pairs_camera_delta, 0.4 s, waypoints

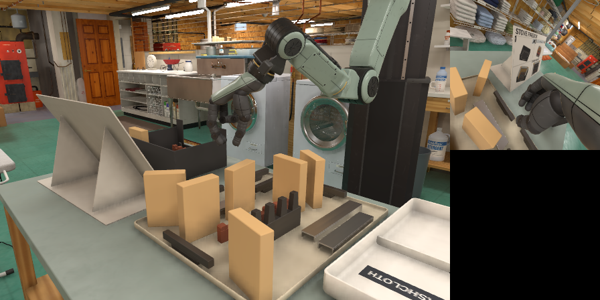R 9 -29 808, 0 96 27, -91 -11 39, 20, tips 20 37 149, 31 75 150, 8 76 150, -14 48 80. Base. Camera 370, -2 -96 -28

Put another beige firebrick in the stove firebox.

position x=+28 y=+28 z=-66 rotation rx=+0.7 ry=+12.2 rz=+2.7 grip=-1 thumb thumb_x=+0 thumb_y=+1 thumb_z=-1 index index_x=+0 index_y=+0 index_z=+0 middle middle_x=+0 middle_y=+0 middle_z=+0 ring ring_x=+0 ring_y=+0 ring_z=+0 | base forward=+0 left=+0 turn_left=+0.0
